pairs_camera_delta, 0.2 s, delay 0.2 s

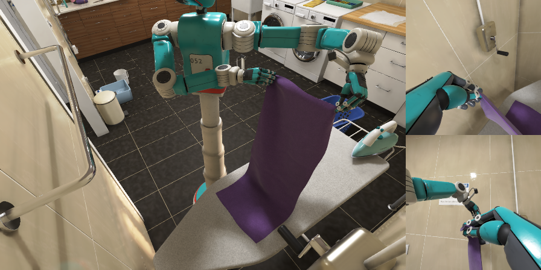R 223 -188 691, 98 15 12, 10 9 -99, 0, tips 9 28 83, 17 34 83, 2 32 85, -8 28 81, -17 30 72. L 335 -66 542, -41 72 55, -26 -68 69, 0, tips 10 -30 82, 14 -36 84, 2 -29 83, -8 -29 81, -18 -30 72. Camera 1771, -9 -69 -72

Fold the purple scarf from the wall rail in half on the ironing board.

R: position x=+38 y=+11 z=+41 rotation rx=-2.2 ry=-7.3 rz=-2.7 thumb thumb_x=+2 thumb_y=+15 thumb_z=-5 index index_x=-4 index_y=-9 index_z=-4 middle middle_x=+1 middle_y=-6 middle_z=-3 ring ring_x=+0 ring_y=+1 ring_z=+0 little little_x=+0 little_y=+0 little_z=+0 | L: position x=+37 y=+11 z=+40 rotation rx=+1.8 ry=+4.2 rz=-3.8 grip=+1 thumb thumb_x=+1 thumb_y=-13 thumb_z=-5 index index_x=-1 index_y=+9 index_z=-3 middle middle_x=+1 middle_y=+4 middle_z=-2 ring ring_x=+0 ring_y=-1 ring_z=+0 little little_x=+0 little_y=+0 little_z=+0
